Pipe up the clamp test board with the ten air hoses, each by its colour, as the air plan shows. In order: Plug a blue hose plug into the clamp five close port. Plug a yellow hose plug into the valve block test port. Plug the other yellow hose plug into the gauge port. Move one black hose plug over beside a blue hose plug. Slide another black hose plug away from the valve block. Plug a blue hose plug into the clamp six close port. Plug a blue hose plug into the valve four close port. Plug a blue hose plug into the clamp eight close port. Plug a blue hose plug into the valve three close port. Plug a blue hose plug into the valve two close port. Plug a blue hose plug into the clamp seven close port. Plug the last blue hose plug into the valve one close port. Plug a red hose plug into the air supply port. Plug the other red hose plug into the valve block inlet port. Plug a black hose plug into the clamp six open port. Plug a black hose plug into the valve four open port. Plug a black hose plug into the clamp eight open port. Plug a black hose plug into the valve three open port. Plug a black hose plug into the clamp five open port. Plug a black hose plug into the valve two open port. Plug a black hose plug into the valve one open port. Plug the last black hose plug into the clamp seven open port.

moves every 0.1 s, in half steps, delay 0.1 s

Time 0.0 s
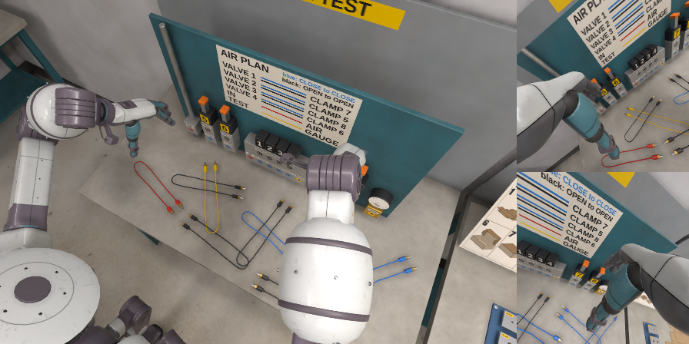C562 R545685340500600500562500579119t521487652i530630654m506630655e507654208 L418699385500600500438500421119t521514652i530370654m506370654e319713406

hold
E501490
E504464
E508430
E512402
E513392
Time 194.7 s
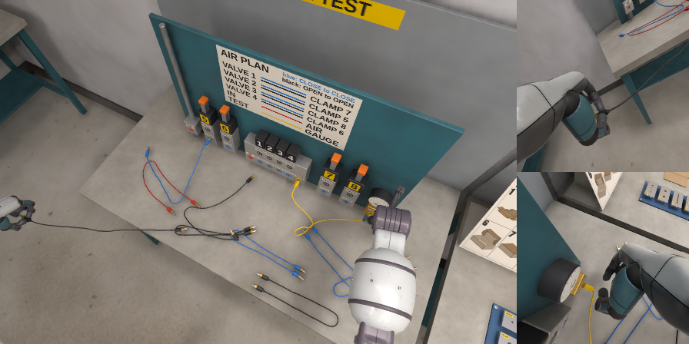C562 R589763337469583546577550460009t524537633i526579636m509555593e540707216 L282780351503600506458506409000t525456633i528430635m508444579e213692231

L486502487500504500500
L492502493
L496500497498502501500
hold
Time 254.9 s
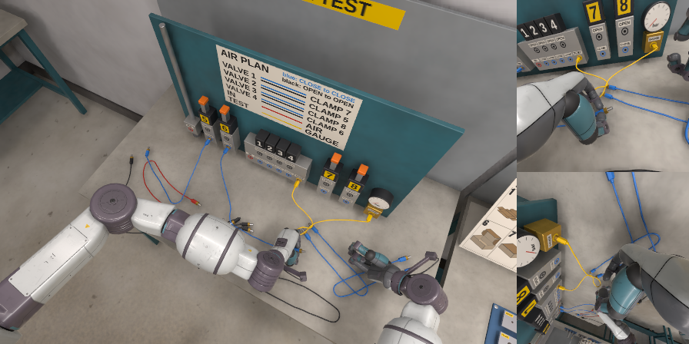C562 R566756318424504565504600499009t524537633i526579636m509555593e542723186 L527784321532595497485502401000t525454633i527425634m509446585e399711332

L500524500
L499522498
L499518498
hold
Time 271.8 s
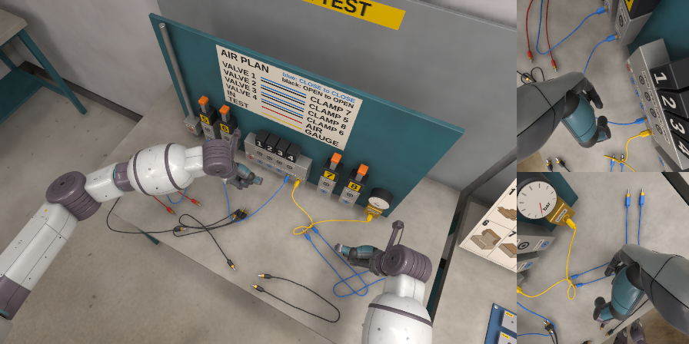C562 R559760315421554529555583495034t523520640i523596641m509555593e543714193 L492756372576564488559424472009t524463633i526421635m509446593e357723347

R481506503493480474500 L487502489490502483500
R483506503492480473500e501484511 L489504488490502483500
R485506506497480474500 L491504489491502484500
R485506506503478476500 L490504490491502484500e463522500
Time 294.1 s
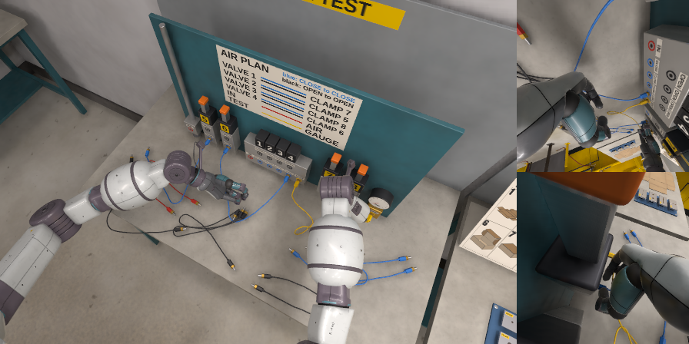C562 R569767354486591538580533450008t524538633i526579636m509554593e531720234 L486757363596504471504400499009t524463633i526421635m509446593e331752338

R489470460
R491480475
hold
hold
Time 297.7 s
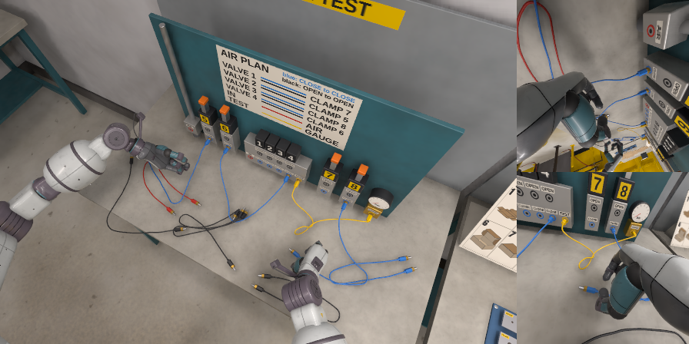C562 R531781316481595525575498566008t524538633i526579636m509554593e543720172 L432756393596503471503400498009t524463633i526421635m509446593e294745334

R486528519501498497500
R491528512
R497526504
R500522500
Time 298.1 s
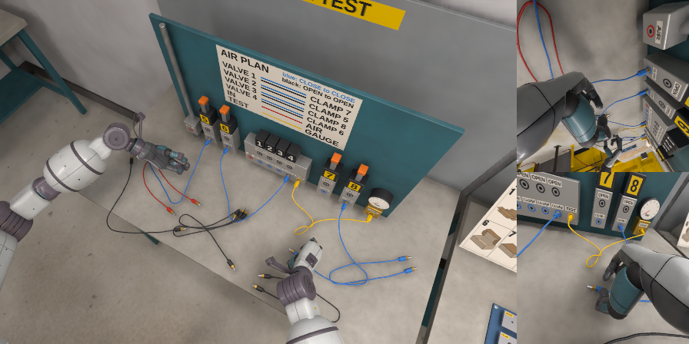C562 R529787320482595525574497567008t524538633i526579636m509554593e542724175 L432756394596503471503400498009t524463633i526421635m509446593e294745334

R499516498
R499510498
R500504500
Rt501499501
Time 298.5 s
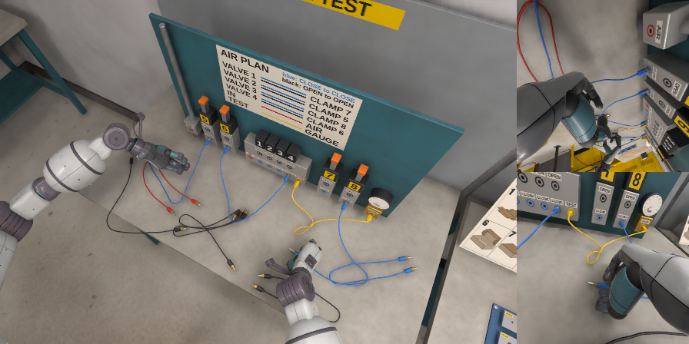C562 R529789319482595525574497567007t524538633i526579636m509554593e542724175 L431756393596503471503400498009t524463633i526421635m509446593e294745334

hold
Rt500500501i500498500
Rt500504501i500495500
Ri501495500
Rt500504500i501495500
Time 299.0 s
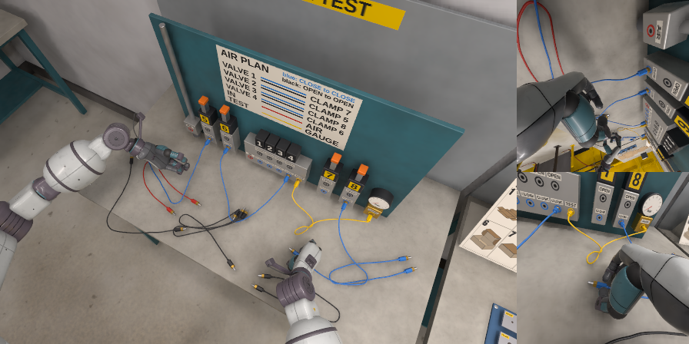C562 R529789319482595525574497567003t524541633i527575636m509554593e542724175 L431756393596503471503400498009t524463633i526421635m509446593e294745334

Rt500503500i501495500
Ri501495500
Rt500499500i500499499
Rt500501499i500498498m500500497
Rm500499496
Rt500503499i501496499
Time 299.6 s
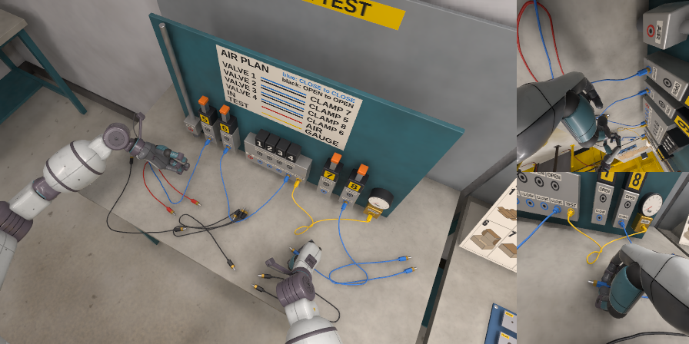C562 R529789320482595525574497567001t525542633i527572635m509554591e542724175 L432756393596503471503400498009t524463633i526421635m509446593e294745334

Rm500500496
Rm500500496
Rm500500496
Ri500497498m500500496
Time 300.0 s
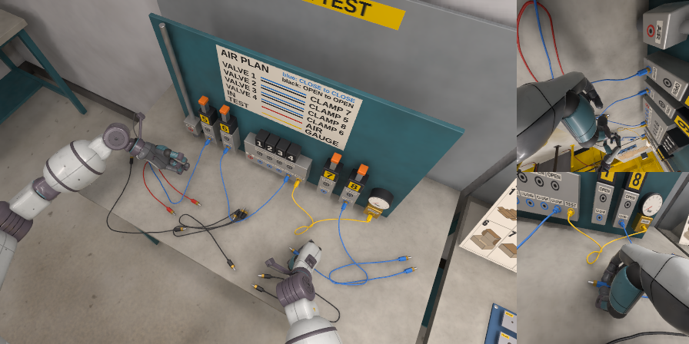C562 R529789320482595525574497567000t525542633i528571636m509553586e542724175 L432756393596503471503400498009t524463633i526421635m509446593e294745334

R500496500
R500490500
R500482500t500504499m500501498
R499480498t500503499
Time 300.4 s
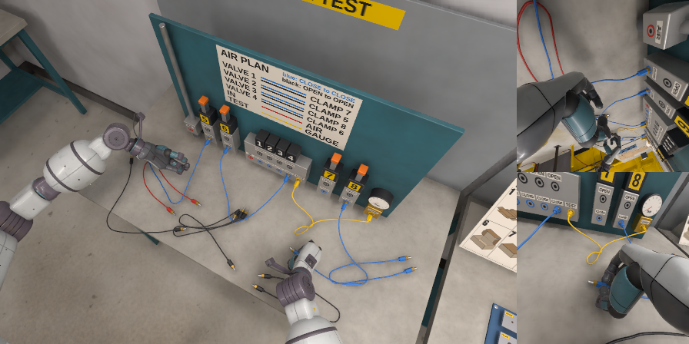C562 R529788320482595525574497567000t525542633i527570635m509554583e542724175 L432756394596503471503400498009t524463633i526421635m509446593e294745334

R501478497t500502500i500498500m500501500
R501480497m500500502e503484498
R499478498m500500503
R497478499t500502499
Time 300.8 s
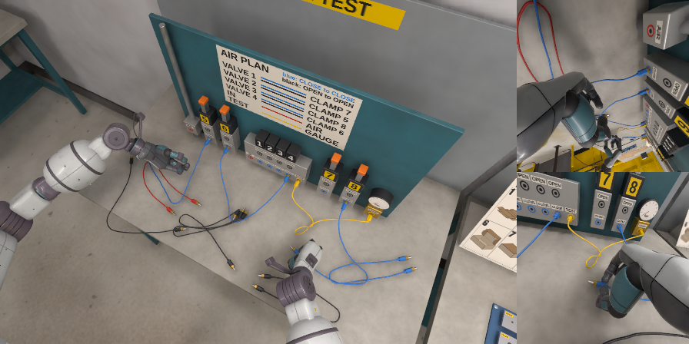C562 R529784319482595525575497567000t524543633i527570636m509555583e542721174 L432756393596503471503400498009t524463633i526421635m509446593e294745334

hold
R500494500
hold
hold
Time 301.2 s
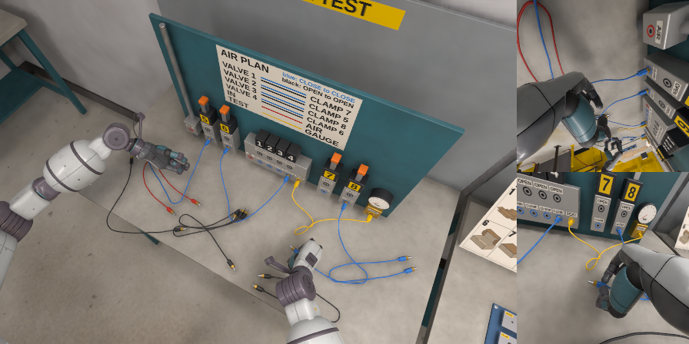C562 R528781319482595525574497567000t524543633i527570636m509555584e543721174 L432756394596503471503400498009t524463633i526421635m509446593e294745334

R488488511500506500500t500503499i500497499m500500501
R475474525500514500500t500505498i501495498m500500499
R462460542500522500500t501506497i501494497m500500497
R457454554498526501500m500500496
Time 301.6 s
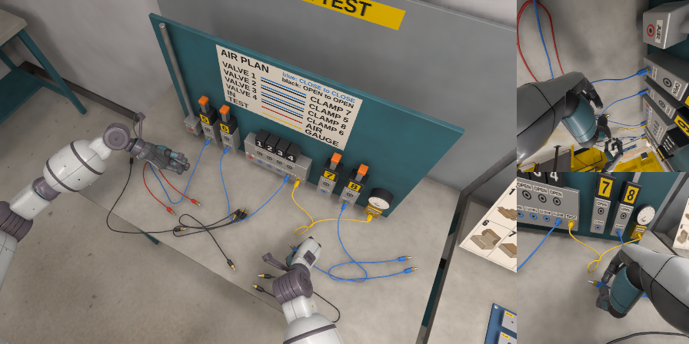C562 R525778322483595526579497562000t524543633i527570636m509555584e542723180 L432756393596503471503400498009t524463633i526421635m509446593e294745334

R453450560498530501500t500507497i501494497m500500497e493512598
R453454560498532501500t500507497i501492496m500501497
R452462558500532500500t501508496i502491495
R451472557499532498500t501509496i502490495
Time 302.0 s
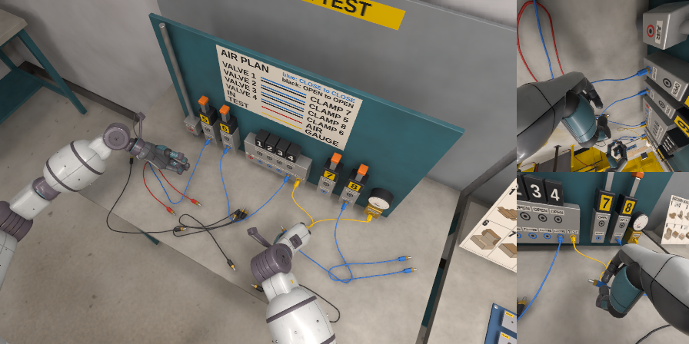C562 R517769334488595529590498544000t525544633i527570636m509555580e540726200 L432756394596503471503400498009t524463633i526421635m509446593e294745334

R451482557498534497500t501510495i502490494e470514615
R449490556499534494500
R446494560500534491500
R442496560500532491500e448512620
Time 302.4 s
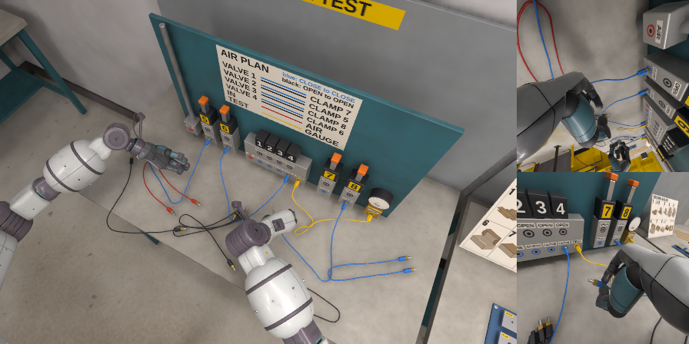C562 R508765345496595531597496522000t525544633i527570636m509556579e533729222 L432756394596503471503400498009t524463633i526421635m509446593e294745334

R440498561498532492500
R442500560498532492500
R444502561500534491500
R451500559500534491500e427496607
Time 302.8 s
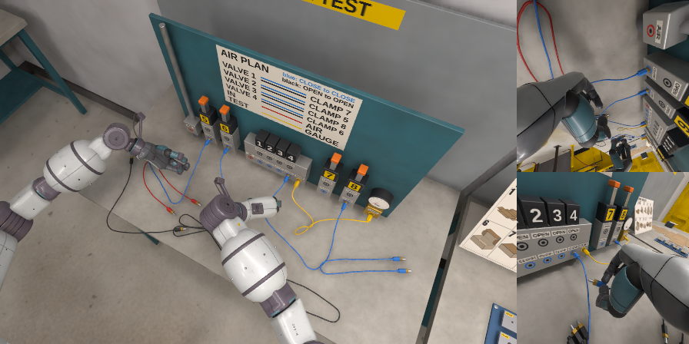C562 R497765357508595530600492500000t525544633i527570636m509556579e520732245 L432756394596503471503400498009t524463633i526421635m509446593e294745334

R459500555500532491500e440460597
R472498548500532491500e454414590
R490498540500532491500e460398580
R510498538497532490500e458410569
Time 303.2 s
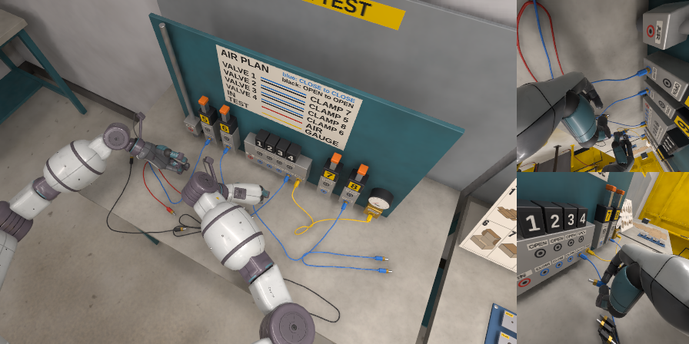C562 R490765368520594527596486477000t525544633i527570636m509556579e510718264 L432756394596503471503400498009t524463633i526421635m509446593e294745334

R533512539495528491500e455452555
R548526542493522492500
R555530538494516494500
R551530531494512494500
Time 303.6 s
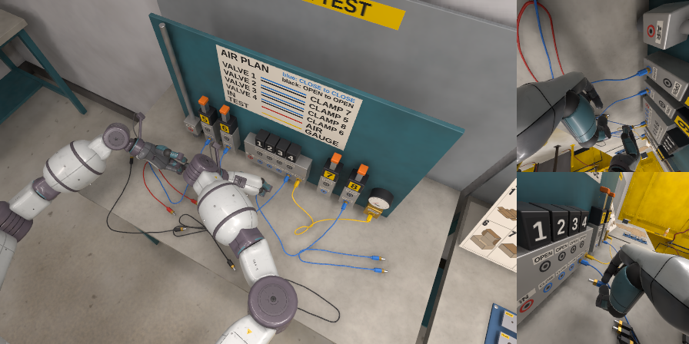C562 R498768375530594519589479460000t525544633i527570636m509556579e501713273 L432756394596503471503400498009t524463633i526421635m509446593e294745334

R542520522497508495500
R530516513498504497500
R515510506e497498504
R505504502502500499500t500508497i502491495
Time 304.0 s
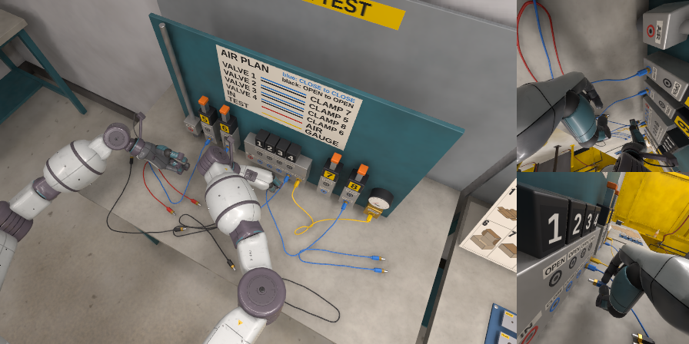C562 R506772379533593514586476456000t525544633i527570636m509556579e497714276 L432756394596503471503400498009t524463633i526421635m509446593e294745334

Rt500507497i502492495
Rt500504499i501495497m500500499
R500500500
R501500502
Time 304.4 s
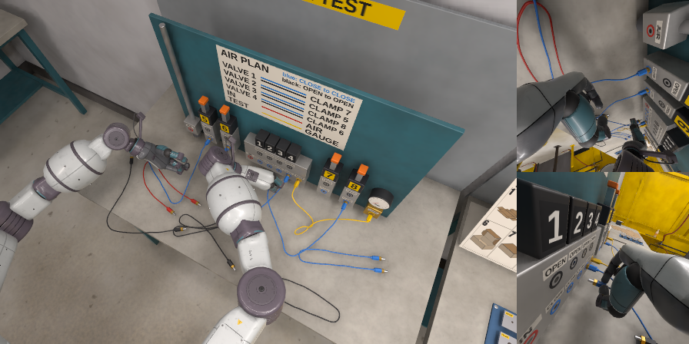C562 R506772379534593515586476456000t525543633i527570636m509556578e498714276 L432756393596503471503400498009t524463633i526421635m509446593e294745335

R504498507497504502500
R506494510493510504500
R507492512490512503500
R507492512490512503500
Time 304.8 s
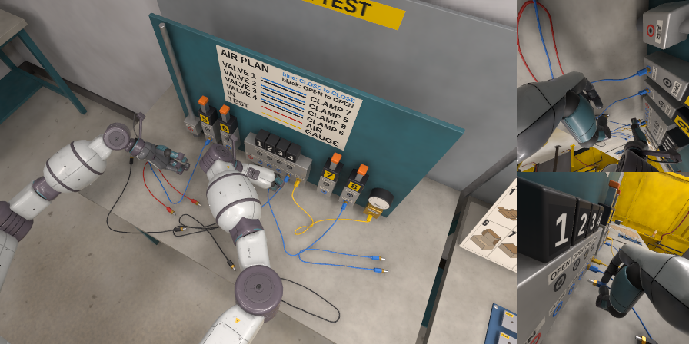C562 R507771381533594511585476453000t525543633i527570636m509556578e493713279 L432756393596503471503400498009t524463633i526421635m509446593e294745335

R507494512
R507496512
R508500510
R505500509
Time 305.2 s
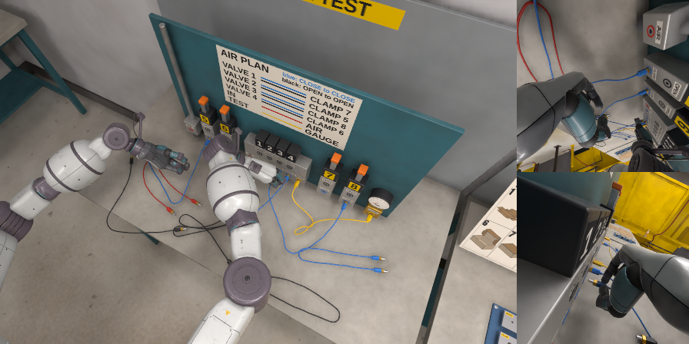C562 R508771383532595506583475450000t525543633i527570636m509556578e489712282 L432756394596503471503400498009t524463633i526421635m509446593e294745335

R504500507
R504500507
R506500506
R506500506
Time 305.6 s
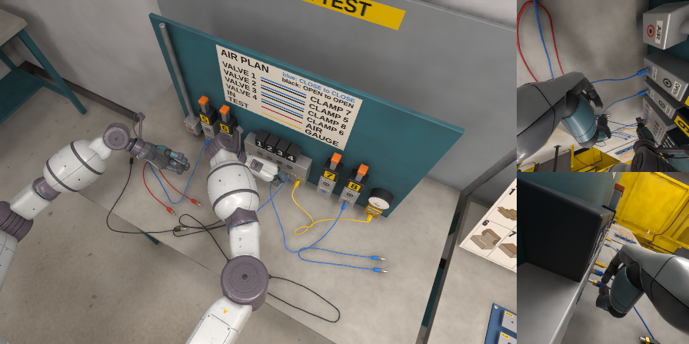C562 R509771384532595506583475451000t525543633i527570636m509556578e487712283 L432756394596503471503400498009t524463633i526421635m509446593e294745335

R505500504
hold
Rt501506497i501494496
Rt501507497i501493496
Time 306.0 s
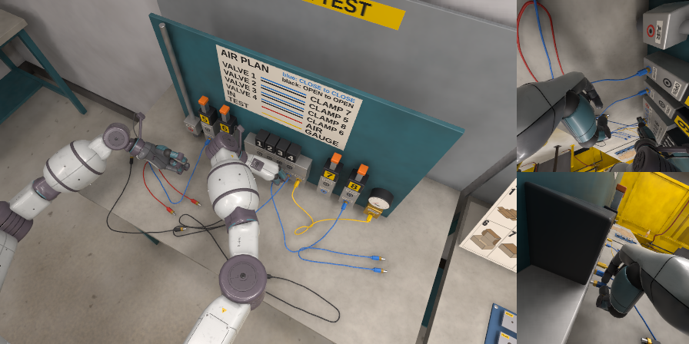C562 R510771385532595506583475451000t524543634i527570636m509556578e487712283 L432756393596503471503400498009t524463633i526421635m509446593e294745335

Rt502508496i502492495
Rt502509496i502491495
R501500502502500499500t502513494i502487493m500500501
R502500503503500498500t503519490i503482489
R503502505505500497500
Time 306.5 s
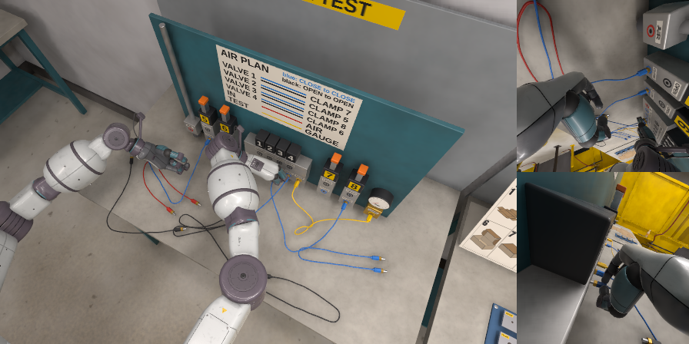C562 R510771385533594507583475451000t524543633i527569636m509556579e487713283 L431756393596503471503400498009t524463633i526421635m509446593e294745335

R501500506505498497500t503520489i504481488
R500498509505498497500
R504496511
R508496514
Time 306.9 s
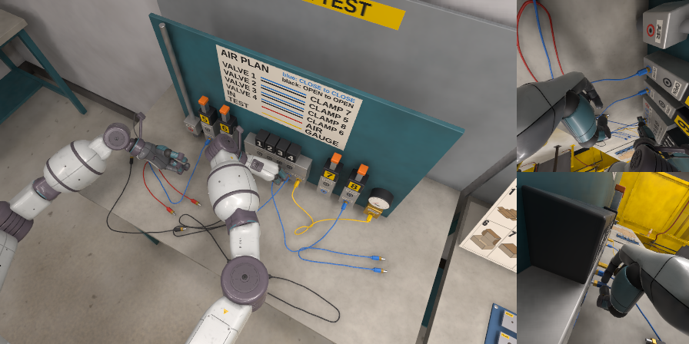C562 R510771386534594510583475451000t523544633i527570636m509556579e487713283 L432756393596503471503400498009t524463633i526421635m509446593e294745335

R509496516502500499500
R510498517
R511498519
R511498517
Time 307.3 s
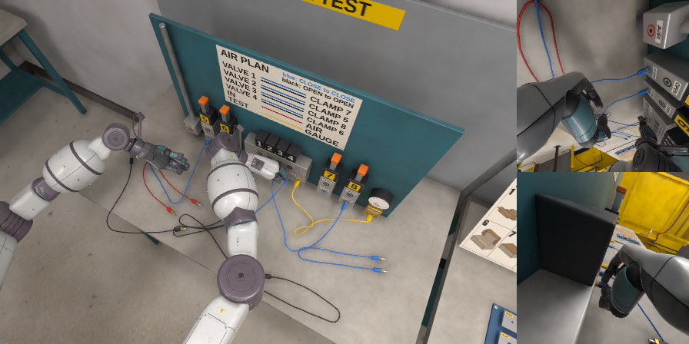C562 R511771388534593511583475450000t519545633i527570637m509556579e485713284 L431756393596503471503400498009t524463633i526421635m509446593e294745335

hold
R508498510
hold
hold
R506498506
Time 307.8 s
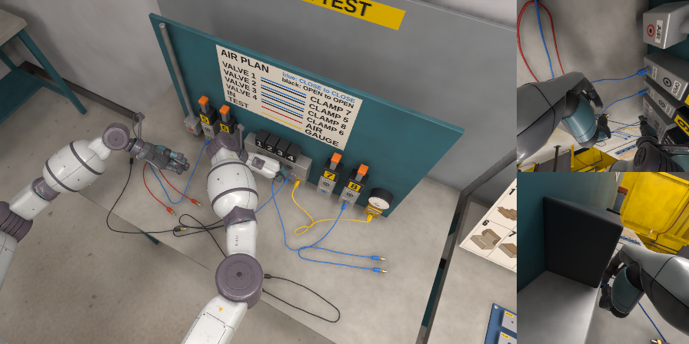C562 R511771389534593511583475450000t519545633i527570637m509556579e485713284 L431756393596503471503400498009t524463633i526421635m509446593e294745335

R503498501
R500498496
R499498494e507492496
R497496495
